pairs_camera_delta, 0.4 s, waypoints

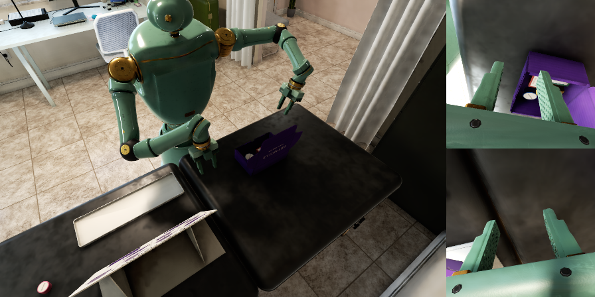R -64 82 1011, 13 79 60, 86 -39 33, 53. L 299 -195 1192, -30 77 56, 54 62 -57, 40. Base. Camera 1578, -2 -67 -74

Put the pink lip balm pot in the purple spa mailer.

R: position x=-117 y=+73 z=-50 rotation rx=+0.2 ry=+1.0 rz=+2.1 | L: position x=+0 y=+0 z=+0 rotation rx=+0.1 ry=+0.1 rz=-0.1 | base forward=+0 left=+0 turn_left=+0.0
